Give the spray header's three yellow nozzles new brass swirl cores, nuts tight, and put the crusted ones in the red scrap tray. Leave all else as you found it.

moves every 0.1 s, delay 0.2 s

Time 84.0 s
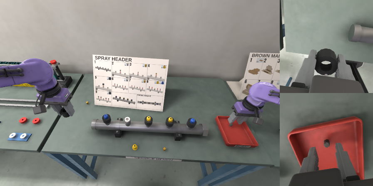C546 R623642338499600499600501493034e623551262 L422613328498600500600502492037e386530260 E505546

R474486458
R470493452
R467498447
R465500446e513510455
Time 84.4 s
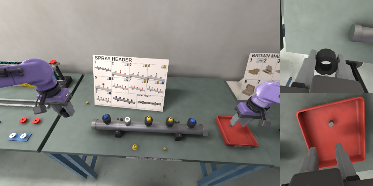C546 R615636325499600499600501493034e627549251 L422613328498600500600502492037e386530260 E505546

R462500451e503495466
R462500458e482458487
R463500464e462430505
R456500471e457430515
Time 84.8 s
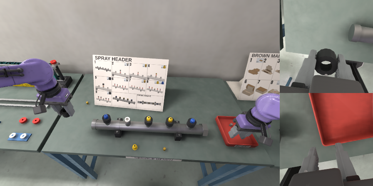C546 R605635313499600500600501493034e629547240 L422612328498600500600502492037e385530260 E505546

R446500478
R435500487
R430500495e470478536
R427500500
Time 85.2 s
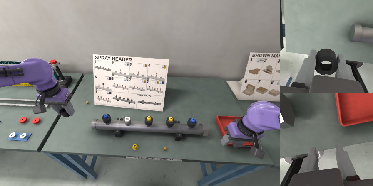C546 R590635305499600499600501493034e617529245 L422612328498600500600502492037e386530260 E505546

R426500502
R427500503e462487542
R428501503
R431501503
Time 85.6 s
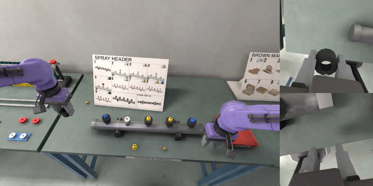C546 R568634305500600499600500493034e606523258 L422612328498600500600502492037e386530260 E505546

R433502503e457495535
R436502503
R439503503
R445506502
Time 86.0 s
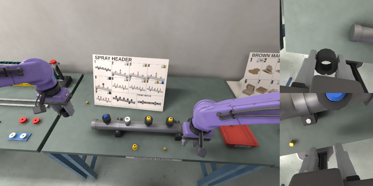C546 R546635307500600499600500493034e592520269 L422612328498600500600502492037e386530260 E505546

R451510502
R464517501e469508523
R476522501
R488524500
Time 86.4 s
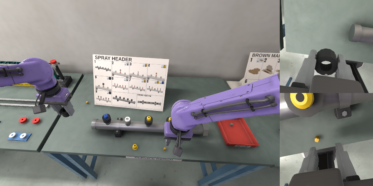C546 R532638307500600499600500493034e579521277 L422612328498600500600502492037e386530260 E505546

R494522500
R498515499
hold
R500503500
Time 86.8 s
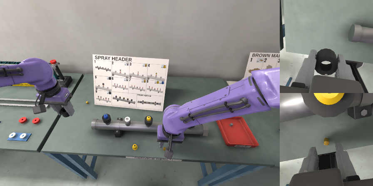C546 R529644307499600498600501493034e574524281 L422612328498600500600502492037e386530260 E505546

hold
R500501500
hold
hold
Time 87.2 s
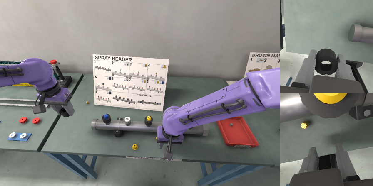C546 R529645307499600499600501493034e574524282 L422612328498600500600502492037e386530260 E505546

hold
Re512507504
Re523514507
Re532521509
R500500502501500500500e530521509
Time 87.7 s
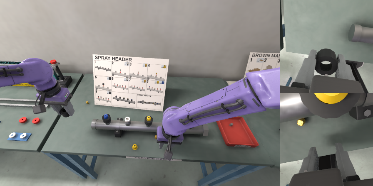C546 R530645307499600499600501493034e576526283 L422612328498600500600502492037e386530260 E505546

R498500505505500500500
R494500509510500499500
R490500512515499499500e477489498
R488500515518499498500
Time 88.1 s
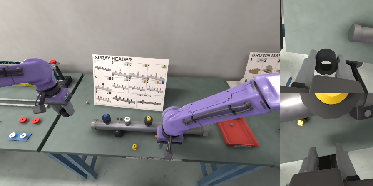C546 R529645308499600501600502493034e581530285 L422612328498600500600502492037e385530260 E505546

R487500517520499499500
R486501518521499499500
R486500517521499499500e451487492
R486500515520499499500e461494496
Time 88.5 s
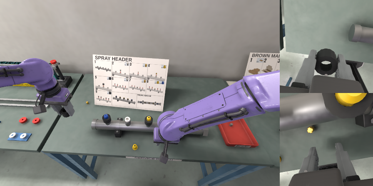C546 R525646313500597522600501494034e570525283 L422612328498600500600502492037e386530260 E505546

R487499514518499499500
R489499512516500500500
R493499508
hold
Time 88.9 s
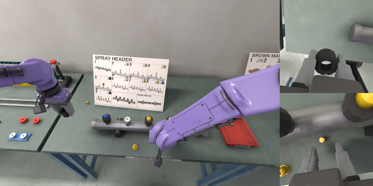C546 R522646317502592539600500495034e559523282 L422612328498600500600502492037e386530260 E505546

hold
hold
R500500500
hold
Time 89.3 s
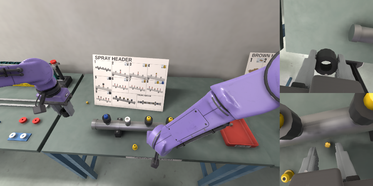C546 R520646319501589546600501495034e557523282 L422612328498600500600502492037e386530260 E505546

R500501501
R501505503
R502509504
R502513506
R502515507
R502515508
